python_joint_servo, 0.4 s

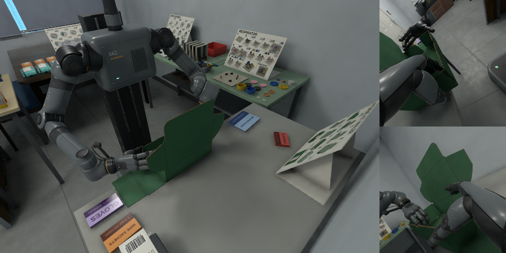R joints -11 37 -4 108 130 -51 -22, 451 -138 889, -11 98 -15, 93 16 32, 96, tips 12 -11 122, 31 124 114, 6 129 119, -22 142 100. L joints 13 37 -26 121 67 -82 -41, 445 98 833, 0 0 -100, -3 100 0, 39, tips 16 -21 124, 26 -77 124, 6 -77 125, -15 -73 121. Torso joints 638. Base. Camera 1012 -360 1458, -62 48 -62, 64 77 -4
right.servo_j([-0.194, 0.649, -0.074, 1.877, 2.268, -0.895, -0.387])
right.gripper.move(0.096)
right.move_thumb(0.012, -0.011, 0.122)
right.move_index(0.031, 0.124, 0.114)
right.move_middle(0.006, 0.129, 0.119)
right.move_ring(-0.022, 0.142, 0.100)
left.servo_j([0.231, 0.646, -0.449, 2.104, 1.171, -1.439, -0.718])
left.gripper.move(0.039)
left.move_thumb(0.016, -0.021, 0.124)
left.move_index(0.026, -0.077, 0.124)
left.move_middle(0.006, -0.077, 0.125)
left.move_ring(-0.015, -0.073, 0.121)
torso.move(0.638)
base.move(0.000, 0.000, 0.000)

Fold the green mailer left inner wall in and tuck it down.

right.servo_j([-0.193, 0.650, -0.076, 1.877, 2.267, -0.893, -0.383])
right.move_index(0.031, 0.125, 0.114)
right.move_ring(-0.021, 0.142, 0.101)
left.servo_j([0.231, 0.646, -0.448, 2.102, 1.172, -1.439, -0.718])
left.gripper.move(0.035)
left.move_thumb(0.017, -0.021, 0.123)
left.move_index(0.026, -0.073, 0.124)
left.move_middle(0.006, -0.073, 0.124)
left.move_ring(-0.015, -0.072, 0.121)
